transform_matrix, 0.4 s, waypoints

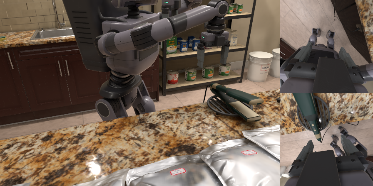R 522 -170 184, 0 0 -100, -71 -71 0, 94. L 278 -30 293, 0 0 -100, 0 -100 0, 94. Camera 711 -1080 506, -45 77 -45, 87 49 -4
right matrix: 0.709 -0.705 0.003 0.522 -0.705 -0.709 0.000 -0.170 0.002 -0.002 -1.000 0.184; gripper: 0.094
left matrix: 1.000 0.001 0.000 0.278 0.001 -1.000 -0.001 -0.030 0.000 0.001 -1.000 0.293; gripper: 0.094

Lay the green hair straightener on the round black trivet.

done
